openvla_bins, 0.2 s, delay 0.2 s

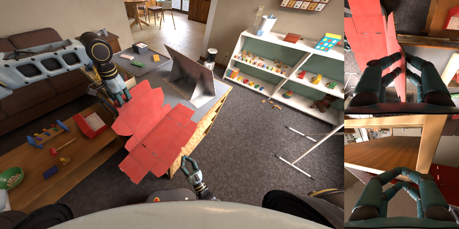R 69 245 640, -47 -79 39, -88 38 -28, 0, tips 19 -5 130, 19 4 131, -19 6 131, -19 -3 131. L -217 -56 502, -1 61 80, -79 -50 37, 0, tips 19 6 130, 19 -7 130, -19 -6 130, -19 7 130. Base. Head -3 53. Camera 1414, 0 -61 -80

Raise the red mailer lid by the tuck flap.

128 128 128 128 128 128 0 128 128 128 128 128 128 128 128 128 128 128 128 137 118 135 131 141 149 1 128 128 128 128 128 128 128 128 128 128 128 128 128 128 128 128 128
